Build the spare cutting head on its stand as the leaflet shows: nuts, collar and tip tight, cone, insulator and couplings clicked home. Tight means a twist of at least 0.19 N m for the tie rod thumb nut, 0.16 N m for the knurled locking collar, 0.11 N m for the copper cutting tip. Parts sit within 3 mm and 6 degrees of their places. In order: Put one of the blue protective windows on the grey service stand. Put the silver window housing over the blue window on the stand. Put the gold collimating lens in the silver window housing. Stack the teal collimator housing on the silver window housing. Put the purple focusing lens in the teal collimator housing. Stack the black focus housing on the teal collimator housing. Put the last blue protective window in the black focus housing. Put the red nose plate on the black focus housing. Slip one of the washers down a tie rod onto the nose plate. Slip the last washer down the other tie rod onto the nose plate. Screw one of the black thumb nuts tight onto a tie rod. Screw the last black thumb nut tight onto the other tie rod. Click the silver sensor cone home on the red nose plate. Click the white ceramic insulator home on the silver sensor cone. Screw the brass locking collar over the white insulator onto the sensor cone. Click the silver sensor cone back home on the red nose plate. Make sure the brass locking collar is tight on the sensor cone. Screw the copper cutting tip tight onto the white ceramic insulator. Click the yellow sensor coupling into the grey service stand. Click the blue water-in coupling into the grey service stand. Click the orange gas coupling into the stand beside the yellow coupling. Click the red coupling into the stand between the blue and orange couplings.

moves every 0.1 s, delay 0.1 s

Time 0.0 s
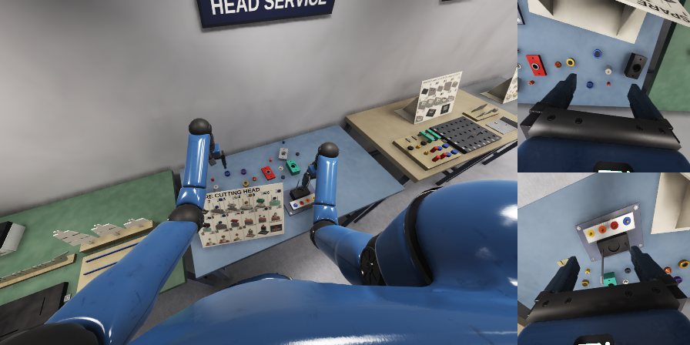C554 R570682369500600500403500477094e556644293 L448658375500600500403500477094e447623298

hold
R500495500502500500500 L491499501504503503500
R500488501505500499500 L476497503510507507500
R498479502508500498500 L460497499513513513500
R495469503512499498500 L447497490513519519500
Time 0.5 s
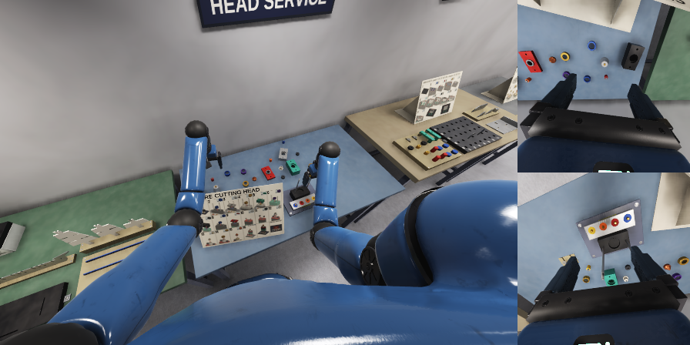C554 R570676369502600507403503477094e555645291 L438657375490599513401491487094e444628293

R488460505515497498500 L444495478509521522500
R477455508517495499489 L448493468503522524500
R463462510515500506500 L454493459497521525500
R450477512510509516487 L460493453492520524500
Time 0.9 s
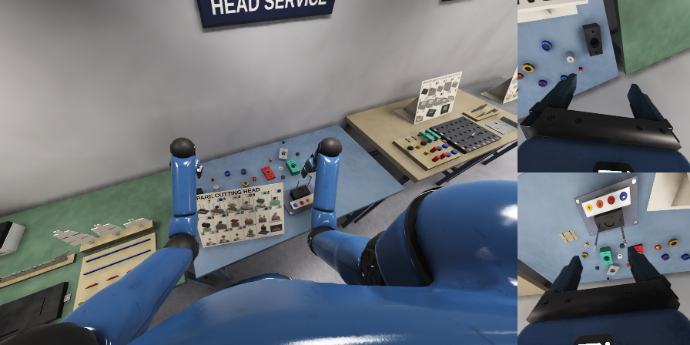C553 R560659373500595531403507476083e553646289 L416654363464589527411458518094e442640277

R446491512504515524500 L467494448486519522500
R449501510497518528492 L473496445482518521500
R454507507492520529500 L478499442479517519500
R459509505488520528500 L482501440477516517500
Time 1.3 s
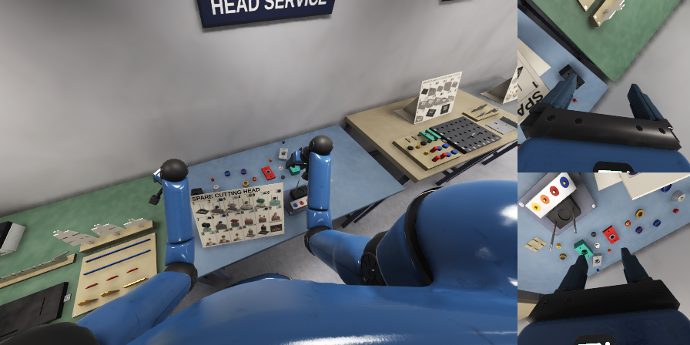C554 R537658377472590533405470502061e551646289 L403653338444580520437443553094e442648259

R463510504484520526500 L485503439475515515500
R466511504481519524500 L487505438473513514500
R467512503479519523500 L488507438472512512500
R469512503477518522500 L490508438471511511500
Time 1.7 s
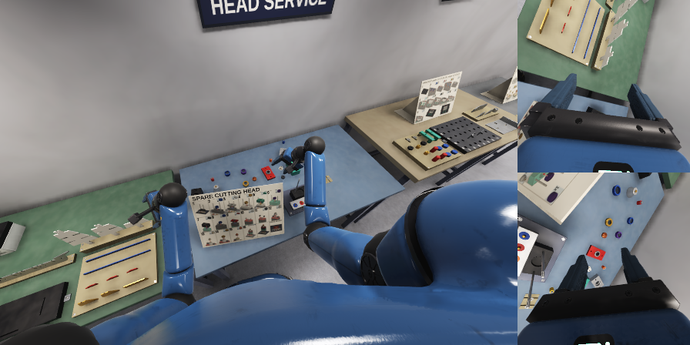C554 R521663379448583521428444541061e550645293 L396654311430572504463460584094e444652240

R470513503475517520500 L491509439472508510500
R471514502473516518500 L492509440473506508500
R472514502472515516500 L494509449477504506500
R473515502470514514500 L496510463484502504500
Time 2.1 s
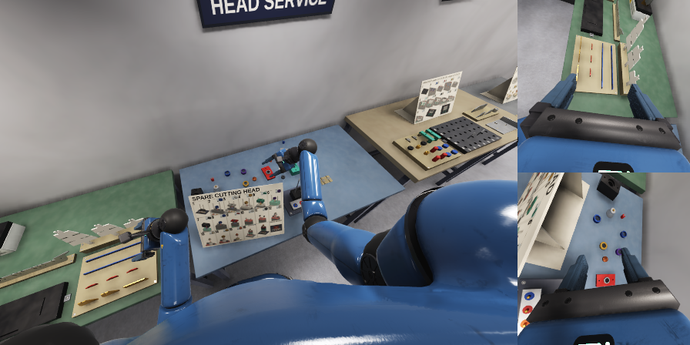C554 R508668380429571505457452577061e550642299 L393658286421560486476492597094e446651220

R475516502470512511500 L498508479491500502500
R478516502472510509500 L500504492
R483514501476508506500 L500501499499500500500
R489512501481506503500
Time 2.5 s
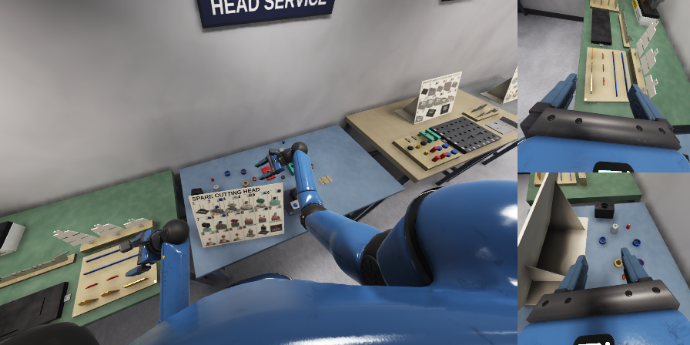C554 R498675381420559489476485596061e548637307 L392660280420557481477500597094e446651215

R494509500487504502500
R498506498491502501500
R499503499495501501500
hold
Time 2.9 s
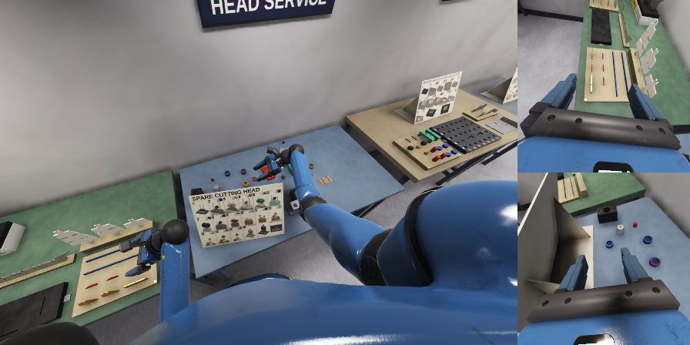C554 R496679381418554483480500598061e548633312 L392660281420557481477500597094e446651216

hold
hold
B500498503
B500493509
L501500500 B499485518
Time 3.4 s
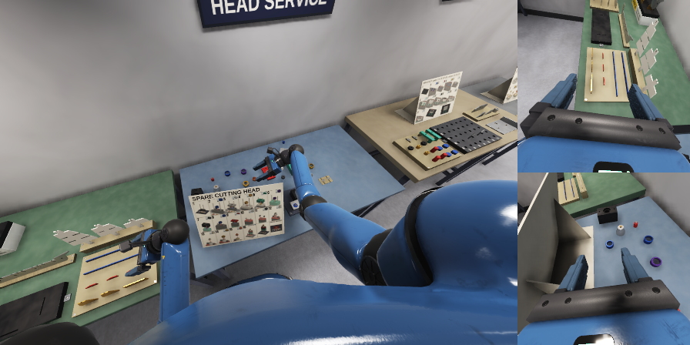C554 R497679381418554484480500598061e548633312 L392660281420557481477500597094e447651216

R502500500 B499478528
B500471537
B500465544
B499459552
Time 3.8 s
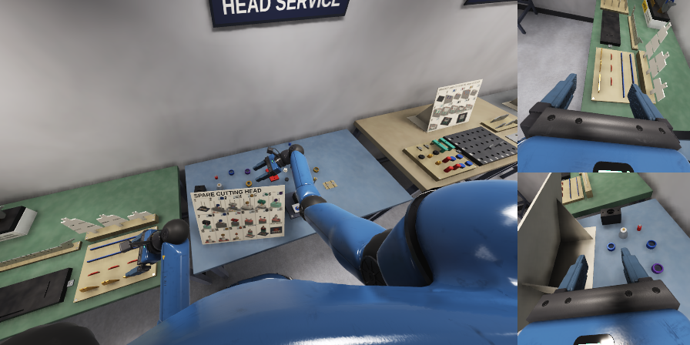C553 R497679381418554484480500598061e548634312 L392660281420557481477499597094e447651216

B500455558
R500500500 B501451564
B501448568
B500445571
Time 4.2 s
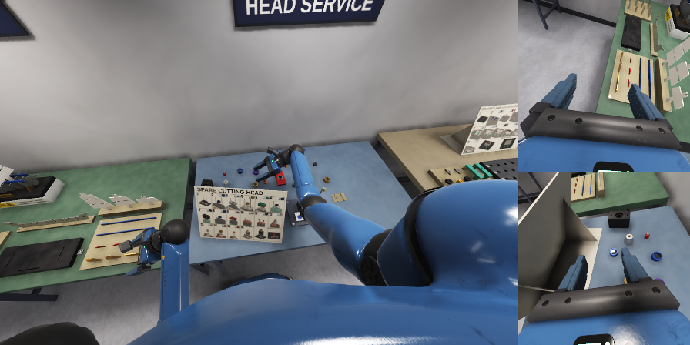C553 R497679381418554484480500598061e549634314 L392660281420557481477499597094e450651215

B501444572
B501443572
B501444571
B500446570
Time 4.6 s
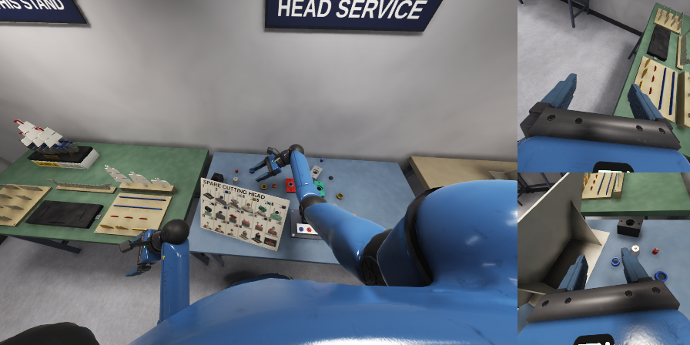C553 R496679381418554484480500598061e548633314 L392660281420557481477499597094e449651215

B501448567
B500451562
B500456557
B500461551
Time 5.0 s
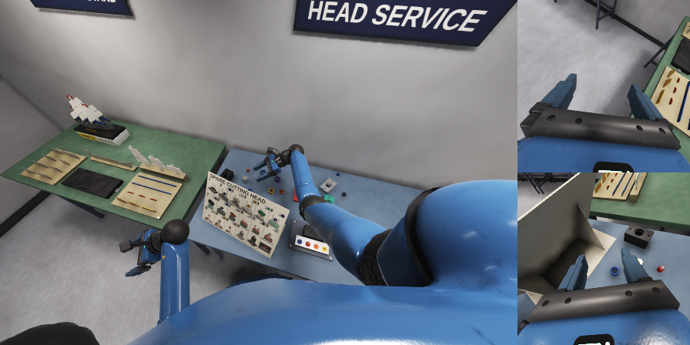C554 R496679381418554484480500598061e547633312 L392660281420557481477499597094e446651216

B500467543
B499473534
B499480526
B500487517
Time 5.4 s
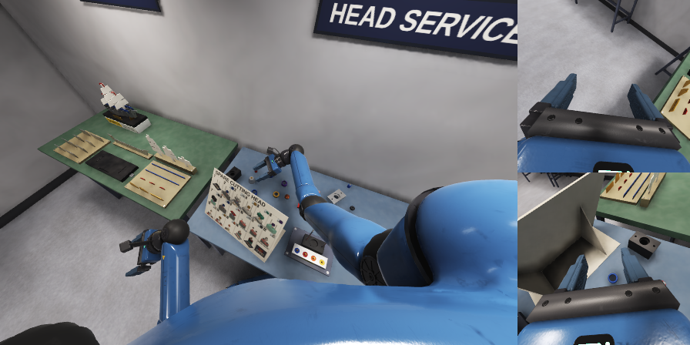C554 R496679381418554484480500598061e547633312 L392660281420557481477500597094e447651215

B500494508
hold
hold
hold
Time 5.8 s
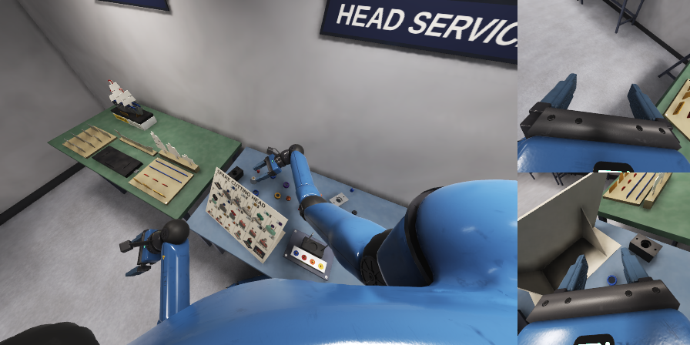C554 R496679381418554484480500598061e548633312 L392660281420557481477500597094e446651215

hold
hold
R499503500
R497507500
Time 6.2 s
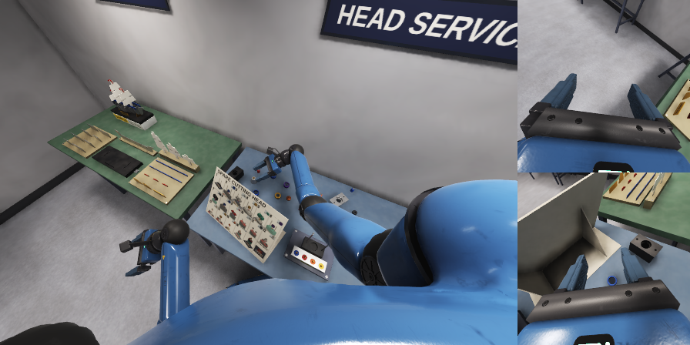C554 R496679381418554484480500598061e547633312 L392660281420557481477500597094e446651216

R496510500
R496511500500499500500
R497512500
R498511500
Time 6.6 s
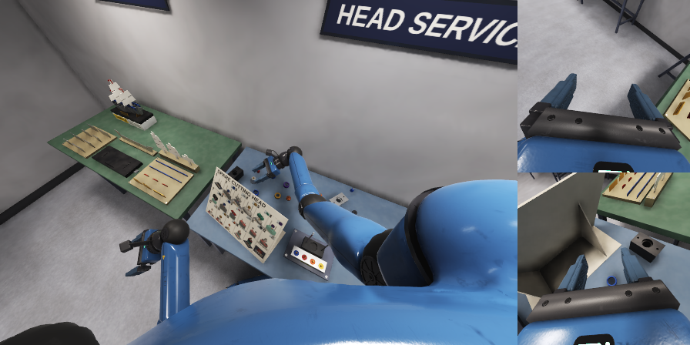C554 R495683381418554483479500598061e547632314 L392660281420557481477500597094e447651216

R499507500
hold
hold
hold
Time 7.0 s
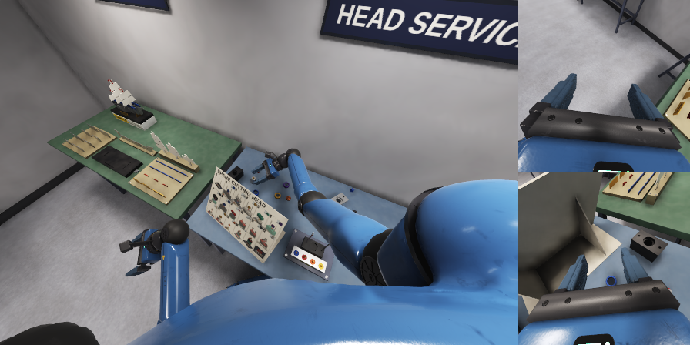C554 R494686381418554483479500598061e547631315 L392660281420557481477500597094e446651216

hold
R500501500 L500500500
R500504500e500504501 L500504500e500504500
R500510500e500511500 L500511500e500511500
R500518500e500517500 L500518500e500517500
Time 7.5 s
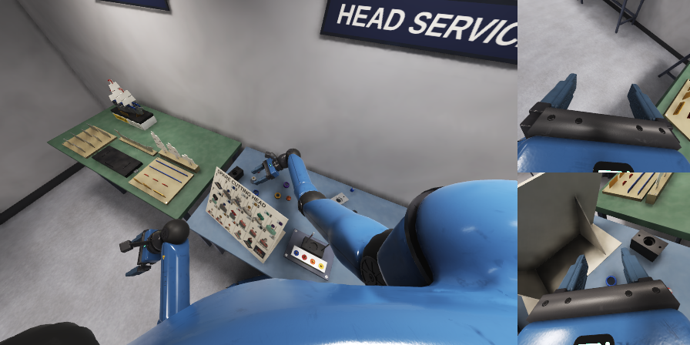C554 R494686381418554483479500598061e547632315 L392661281420557481477499597094e446652216

R500524500e500518502 L500523500e500520499
R500524500e500518502 L500524500e500520498
R500521500e500519501 L500521500e500519499
R500518500e500519500 L500519499e500520500
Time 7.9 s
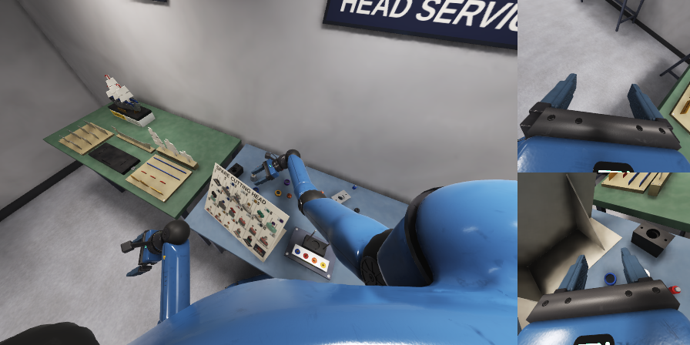C554 R494688381418554483479500598061e547630315 L392662281420557481477500597094e446651215

R500519500e500520500 L500519499e500520500
R500520500e500520500 L500520500e500520500
R500519500e500520500 L500519500e500520500
R500519500e500520500 L500519500e500520500
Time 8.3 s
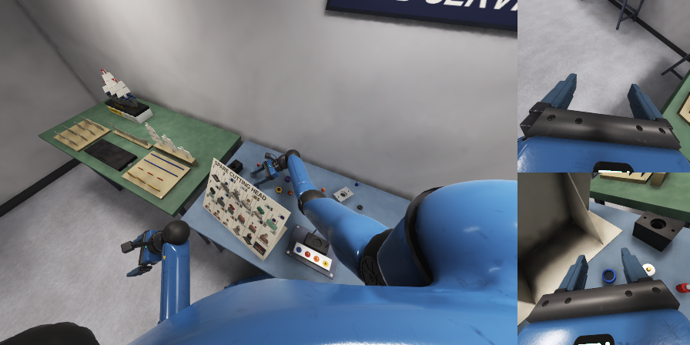C554 R494688381418554483479500598061e547630316 L392662281420557481477500597094e446651215

R500518500e500521499 L500518500e500520501
R500513500e500523497 L500513500e500521502
hold
R501501499
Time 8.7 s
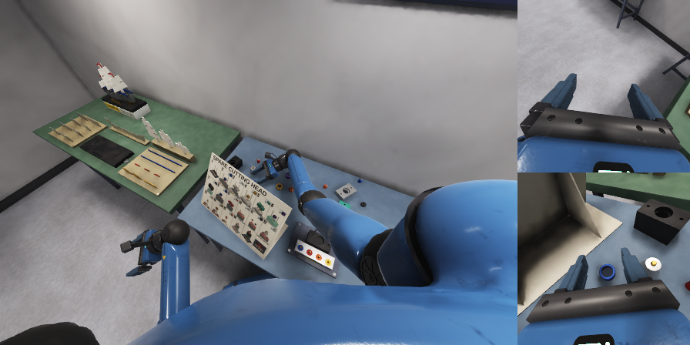C554 R494686381418554483479500598061e547631314 L392660281420557481477500597094e446651216

L500500500
hold
hold
R500510500
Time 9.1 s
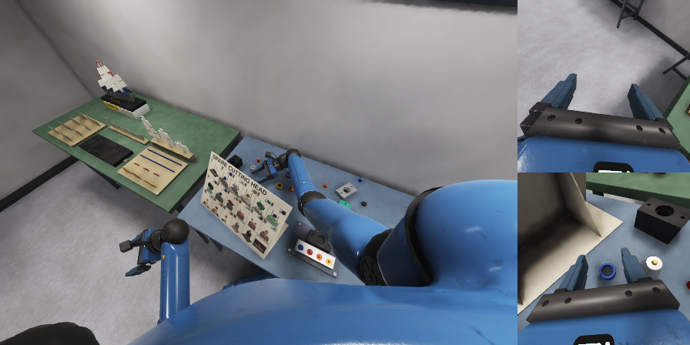C554 R495686381418554483479500598061e547631315 L392660281420557481477500597094e446651216

R500519499
R500520499
R500518500500500499460
R501512500500500499460
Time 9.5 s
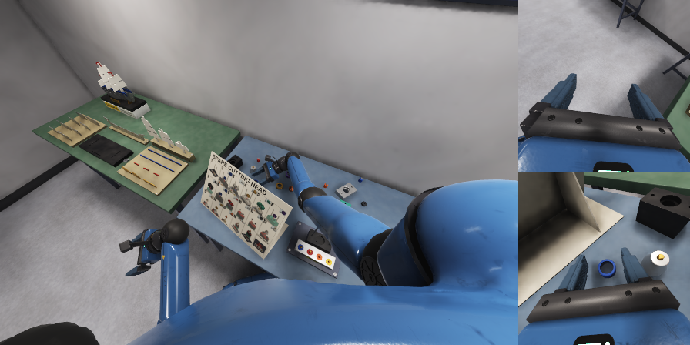C554 R495695381418554483479500598061e546627320 L392660281420557481477500597094e446651216

R501506500500500500460
R500503500
R500501500500500499460
R500500500500500499462
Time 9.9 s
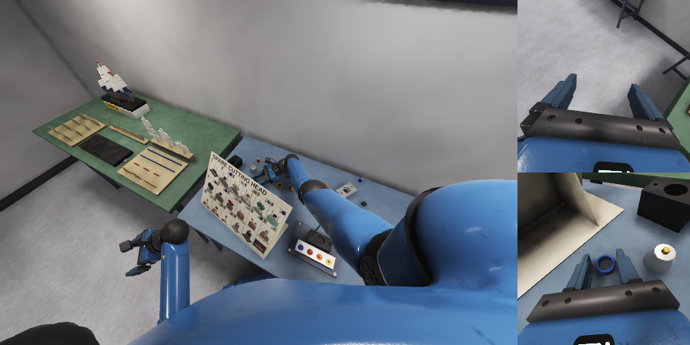C554 R495696381418554483479500598035e546624322 L392660281420557481477500597094e446651216

R500500500500500500500
hold
hold
hold
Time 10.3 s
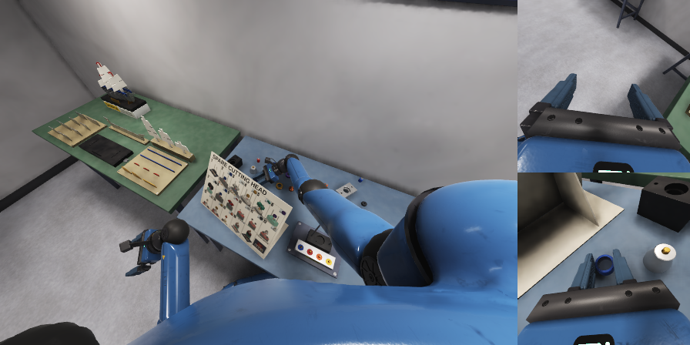C554 R495696381418555482479500598034e546624322 L392660281420557481477500597094e446651216

hold
R500498500
R500496500
R500492500
R500487499
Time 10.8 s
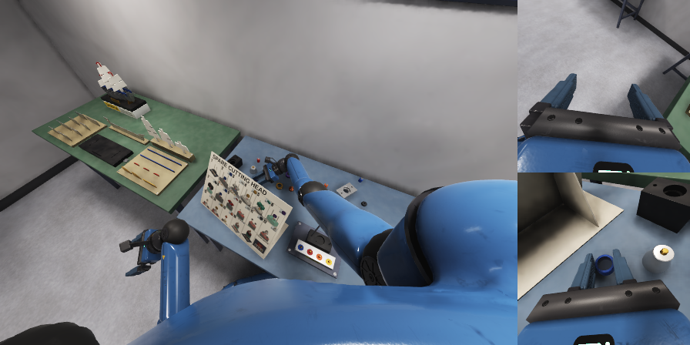C554 R495695381418555483479500598034e546626320 L392660281420557481477500597094e446651216

R505480498
R512476496
R524473494
R535472491
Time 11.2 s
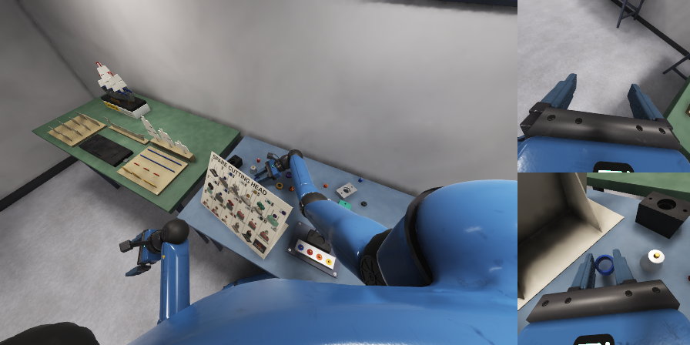C554 R501685379418555483480500598034e549633312 L392660281420557481477500597094e446651216

R542475490
R542481490
R536488491
R529495493
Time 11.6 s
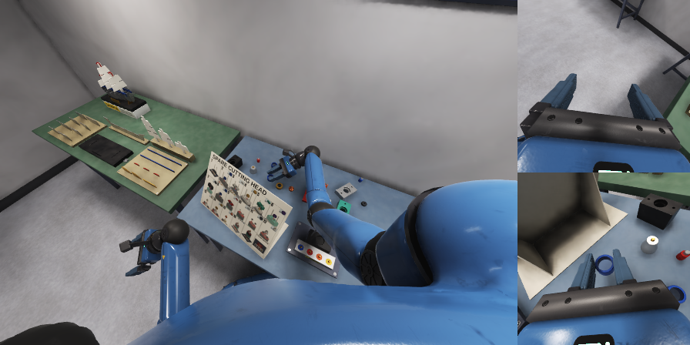C554 R518676375418555483480500598034e556637306 L392660281420557481477499597094e446651216

R520502496
R512506498
R507505499
R503503500 L502499500
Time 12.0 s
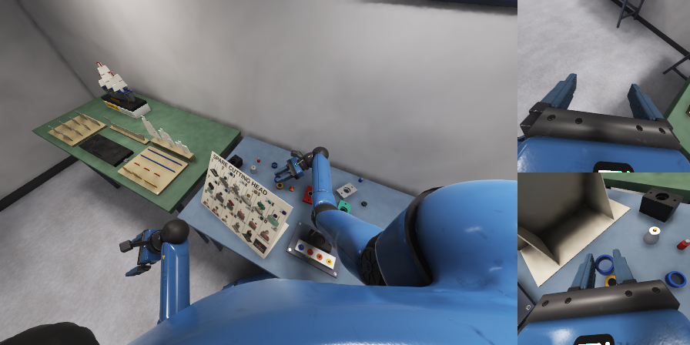C554 R524677374418555483479500598034e559637306 L392661281420557481477500597094e447651216

hold
hold
hold
R501499501 L501498500
R501494501e500494500 L501493500e500494500
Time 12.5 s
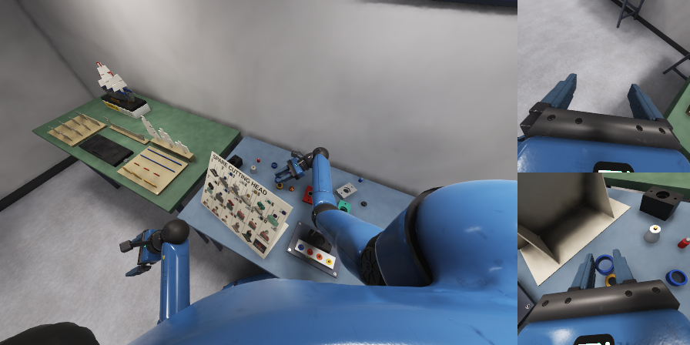C554 R524677374418555483479500598034e559637306 L392660281420557481477500597094e447651216

R501487501e500487500 L501487501e500487500
R500481500e500481500 L500481500e500481500
R500477499e500480500 L499477499e500479501
R499474499e500480499 L499474499e500480502
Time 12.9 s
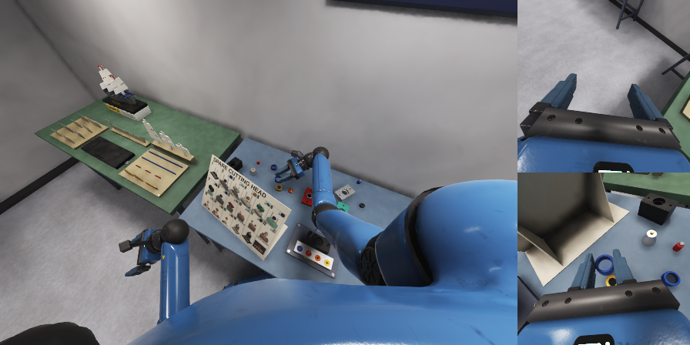C554 R524677374418555483479500598034e558637306 L392659280420557481477500597094e446651216

R500476499e500480500 L500477500e500480501
R500480500e500479500 L500480500e500480500
R500481500e500480500 L500481500e500480500
R500480500e500480500 L500480500e500480500
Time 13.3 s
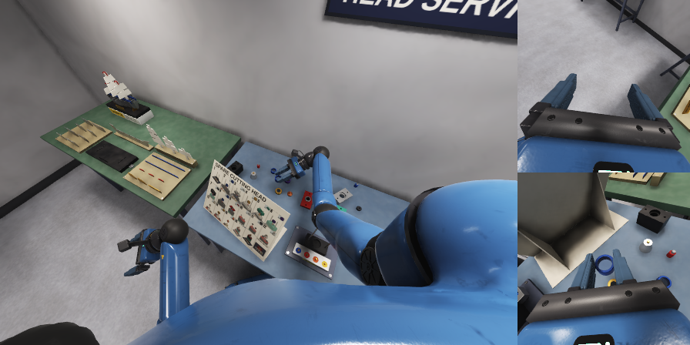C554 R524676374418555483479500598034e558637306 L392659281420557481477500597094e446651216

R500479500e500480500 L500480500e500480500
R500480500e500480500 L500480500e500480500
R500480500e500480500 L500480500e500480500
R500479500e500480500 L500480500e500480500
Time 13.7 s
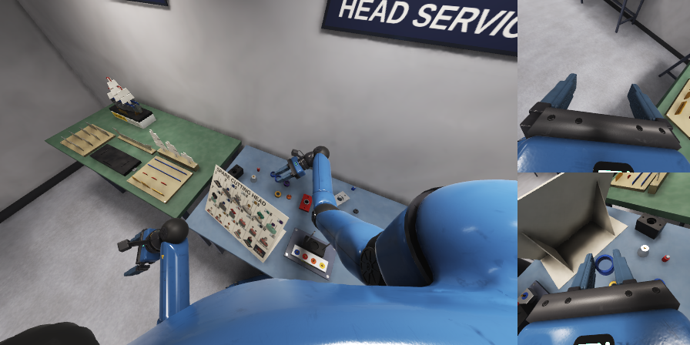C554 R524676374418555483479500598034e558637306 L392659281420557481477500597094e446651216

R500480500e500480500 L500481500e500480499
R500481499e500480500 L500481500e500480499
R500483499e500480500 L500482499e500480499
R500486500e500480501 L500486499e500480497
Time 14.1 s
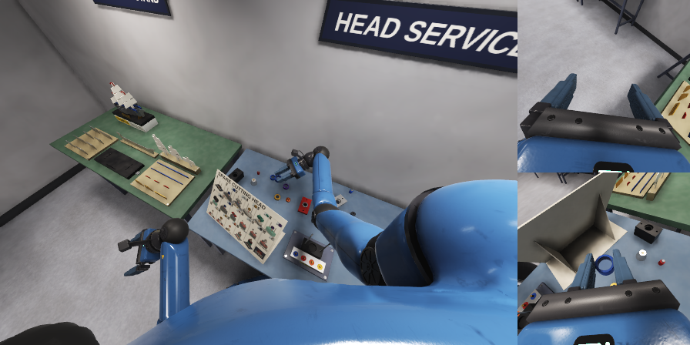C554 R524676374418555483479500598034e558637306 L392659281420557481477500597094e446651216

R500492500e500487501 L500492500e500487498
hold
hold
hold
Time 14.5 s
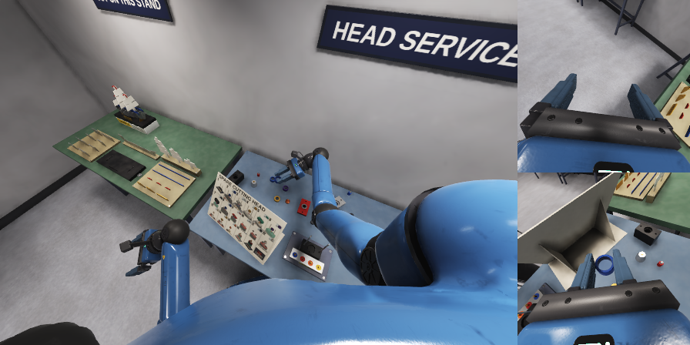C554 R524678374418555483479500598034e558637306 L392660281420557481477500597094e446651216

hold
hold
L500500499 B499499500
B496496500
B491491500
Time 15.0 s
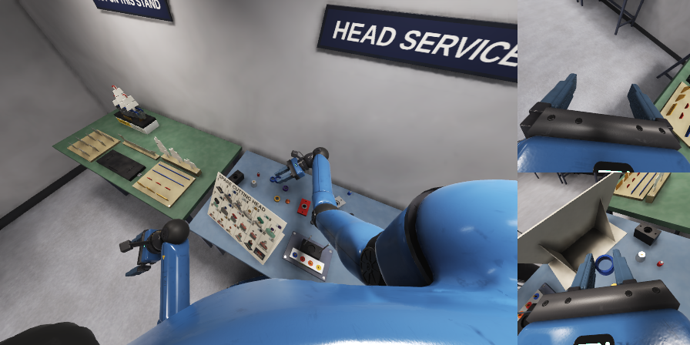C554 R524678374418555482479500598034e559637305 L392661281420557481477500597094e447651215

B487485501
B482480501
B478476500
B475473500
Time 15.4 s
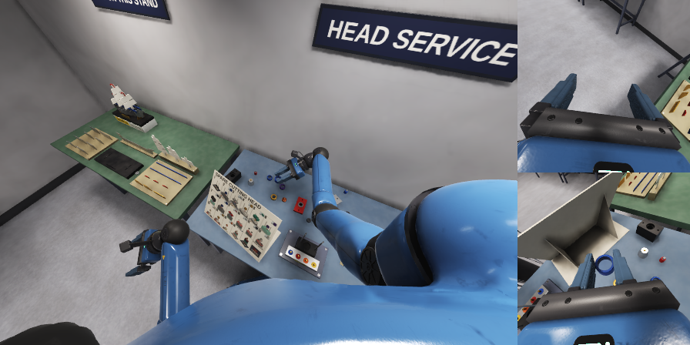C554 R524678374418555482479500598034e561637304 L392661280420557481477500597094e449651214

B473470501
B471468501
B468465501
B467464501
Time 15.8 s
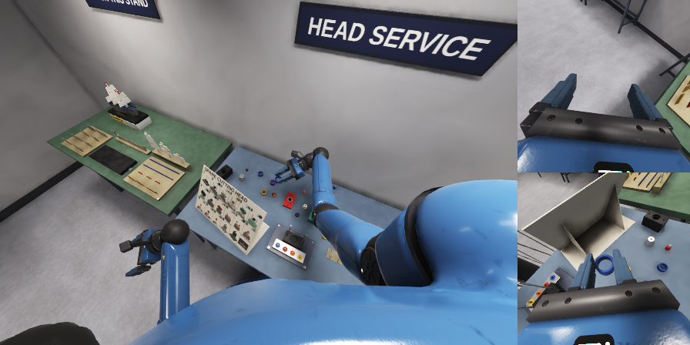C554 R524678374418555483479500598034e561637304 L392661281420557481477500597094e449651214

B467464500
B467464500
B467464501
B469466501
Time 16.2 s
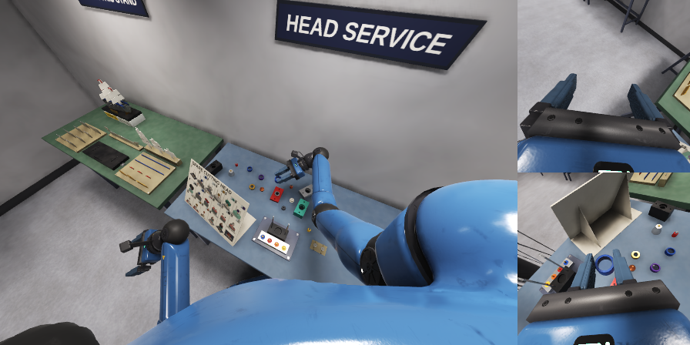C554 R524678374418555483479500598034e560637305 L392660281420557481477499597094e448651214

B472469500
B474471500
B477474501
B480479501
